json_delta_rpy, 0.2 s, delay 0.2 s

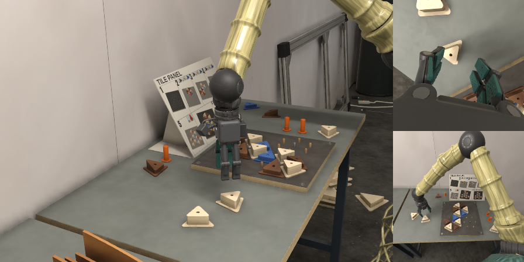R 737 -165 103, -2 0 -100, -26 -97 0, 66. Base. Camera 1225 821 625, -35 -87 -35, -92 38 -3

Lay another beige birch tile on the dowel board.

{"arm": {"position": {"x": 39.2, "y": 20.2, "z": -8.0}, "rotation": {"roll": 0.0, "pitch": 0.0, "yaw": -3.7}}}
